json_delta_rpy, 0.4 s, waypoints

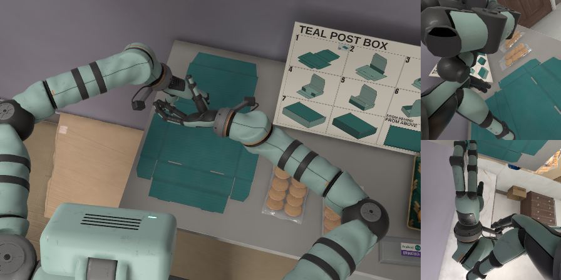R 532 46 312, 46 77 44, -41 62 -67, 81, tips 13 -10 103, 18 89 104, 3 90 105. L 575 40 171, 0 0 -100, -26 97 0, 81, tips 13 10 103, 18 -89 104, 3 -90 105. Base. Camera -71 -190 1413, 42 11 -90, 24 -97 0

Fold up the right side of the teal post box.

{"right": {"position": {"x": 123.7, "y": -97.8, "z": -39.8}, "rotation": {"roll": 2.3, "pitch": 39.0, "yaw": -33.6}, "thumb": {"thumb_x": -0.1, "thumb_y": 0.2, "thumb_z": 0.0}, "index": {"index_x": 0.0, "index_y": -0.2, "index_z": 0.1}, "middle": {"middle_x": 0.0, "middle_y": -0.2, "middle_z": 0.0}}, "left": {"position": {"x": 0.0, "y": -0.6, "z": -0.1}, "rotation": {"roll": 0.0, "pitch": 0.1, "yaw": 0.1}}, "base": {"forward": 0.0, "left": 0.1, "turn_left": 0.0}}
